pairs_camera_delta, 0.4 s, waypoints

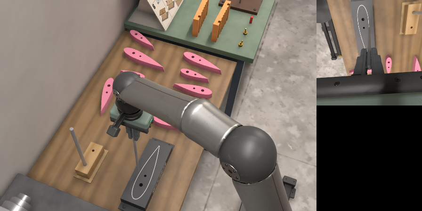R -71 86 1085, 1 59 81, -92 -30 23, 7. Base. Camera 1985, -2 -58 -81

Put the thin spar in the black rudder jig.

position x=+21 y=+12 z=+3 rotation rx=-0.1 ry=+0.2 rz=-0.1 grip=-7
